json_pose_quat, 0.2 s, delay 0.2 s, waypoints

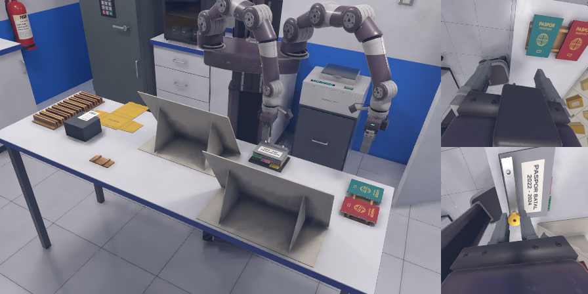R 329 114 95, 0 0 -100, 96 -28 0, 26. L 420 503 170, 0 0 -100, 93 -38 0, 94. Base. Camera 1659 116 915, -82 -12 -56, -17 98 3
{"right": {"position": [0.329, 0.114, 0.095], "rotation": [0.001, -0.800, -0.599, 0.002], "gripper": 0.026}, "left": {"position": [0.420, 0.503, 0.170], "rotation": [0.000, 0.830, 0.558, -0.001], "gripper": 0.094}, "base": [0.000, 0.000, 0.000]}

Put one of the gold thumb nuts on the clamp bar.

{"right": {"position": [0.328, 0.115, 0.091], "gripper": 0.016}, "left": {"position": [0.419, 0.502, 0.169], "rotation": [0.004, 0.829, 0.559, 0.003]}}
